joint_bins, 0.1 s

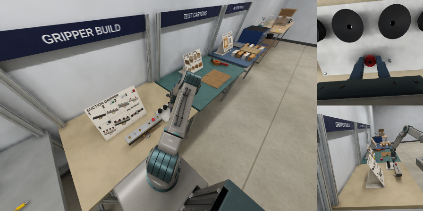R joints 67 61 18 88 -29 36 -34, 389 -460 29, 0 0 -100, 1 -100 0, 27. Torso joints 615. Base. Camera -17 96 826, 51 -46 -73, -67 -74 0

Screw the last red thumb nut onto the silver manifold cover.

128 125 129 130 129 130 128 0 128 128 128 128
